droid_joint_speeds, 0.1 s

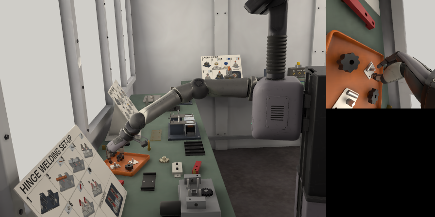R joints 96 -5 48 46 -85 -30 12, 678 75 885, 25 -27 -93, 72 69 0, 10, tips 13 23 105, 13 55 106, 5 37 63, -8 34 56. Torso joints 772. Base. Camera 131 1129 1403, 28 -93 -25, -96 -28 -5

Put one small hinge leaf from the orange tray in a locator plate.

[-0.01, 0.00, -0.04, 0.02, -0.01, 0.03, 0.05, 0.87, 0.000, 0.000, 0.000, 0.000, 0.000, 0.000, 0.000, 0.000, 0.000, 0.000, 0.000, 0.000, 0.000, 0.000, 0.000, 0.00]
